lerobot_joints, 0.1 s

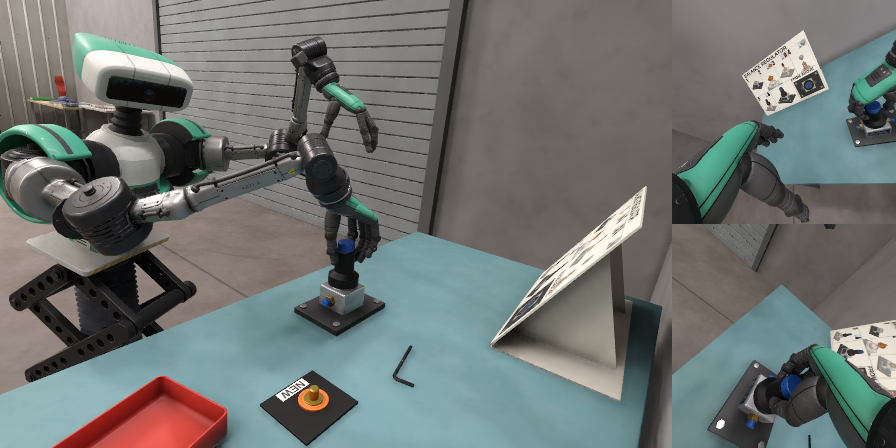R joints 98 23 -58 56 91 -82 -37, 671 -96 116, 0 0 -100, 39 92 0, 27, tips 17 26 124, 21 67 125, 4 69 125, -13 65 122, -28 67 109. L joints 105 19 -39 82 47 -115 37, 597 117 297, 0 0 -100, -100 0 0, 96, tips 15 12 123, 21 -106 124, 4 -106 125, -13 -107 122, -28 -104 102. Torso joints 155. Camera 850 -761 399, -27 91 -31, 95 31 7
{"right_j1.pos": 98.5, "right_j2.pos": 23.5, "right_j3.pos": -57.9, "right_j4.pos": 56.3, "right_j5.pos": 90.9, "right_j6.pos": -82.0, "right_j7.pos": -37.0, "right_grip.pos": 29, "right_thumb_x.pos": 17.4, "right_thumb_y.pos": 25.9, "right_thumb_z.pos": 124.1, "right_index_x.pos": 21.3, "right_index_y.pos": 67.4, "right_index_z.pos": 125.0, "right_middle_x.pos": 3.6, "right_middle_y.pos": 69.4, "right_middle_z.pos": 125.1, "right_ring_x.pos": -12.6, "right_ring_y.pos": 65.2, "right_ring_z.pos": 122.0, "right_little_x.pos": -28.1, "right_little_y.pos": 66.8, "right_little_z.pos": 109.1, "left_j1.pos": 105.0, "left_j2.pos": 19.3, "left_j3.pos": -39.3, "left_j4.pos": 82.2, "left_j5.pos": 47.0, "left_j6.pos": -115.1, "left_j7.pos": 37.1, "left_grip.pos": 100, "left_thumb_x.pos": 15.1, "left_thumb_y.pos": 12.0, "left_thumb_z.pos": 123.1, "left_index_x.pos": 21.1, "left_index_y.pos": -105.7, "left_index_z.pos": 124.2, "left_middle_x.pos": 4.0, "left_middle_y.pos": -106.2, "left_middle_z.pos": 125.3, "left_ring_x.pos": -12.6, "left_ring_y.pos": -106.9, "left_ring_z.pos": 121.5, "left_little_x.pos": -28.1, "left_little_y.pos": -104.4, "left_little_z.pos": 102.2, "t1.pos": 155.3}

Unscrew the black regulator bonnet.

{"right_j1.pos": 100.4, "right_j2.pos": 19.0, "right_j3.pos": -57.0, "right_j4.pos": 46.9, "right_j5.pos": 93.4, "right_j6.pos": -86.4, "right_j7.pos": -48.9, "right_grip.pos": 13, "right_thumb_x.pos": 15.1, "right_thumb_y.pos": 51.1, "right_thumb_z.pos": 116.0, "right_index_x.pos": 20.3, "right_index_y.pos": 55.4, "right_index_z.pos": 122.1, "right_middle_x.pos": 4.2, "right_middle_y.pos": 63.0, "right_middle_z.pos": 123.0, "right_ring_x.pos": -12.7, "right_ring_y.pos": 65.1, "right_ring_z.pos": 122.1, "right_little_x.pos": -27.9, "right_little_y.pos": 67.4, "right_little_z.pos": 109.1, "left_j1.pos": 105.0, "left_j2.pos": 19.4, "left_j3.pos": -39.3, "left_j4.pos": 82.0, "left_j5.pos": 47.0, "left_j6.pos": -114.9, "left_j7.pos": 37.0, "left_grip.pos": 100, "left_thumb_x.pos": 15.1, "left_thumb_y.pos": 12.0, "left_thumb_z.pos": 123.1, "left_index_x.pos": 21.1, "left_index_y.pos": -105.7, "left_index_z.pos": 124.2, "left_middle_x.pos": 4.0, "left_middle_y.pos": -106.2, "left_middle_z.pos": 125.3, "left_ring_x.pos": -12.5, "left_ring_y.pos": -106.9, "left_ring_z.pos": 121.5, "left_little_x.pos": -28.1, "left_little_y.pos": -104.4, "left_little_z.pos": 102.2, "t1.pos": 155.4}
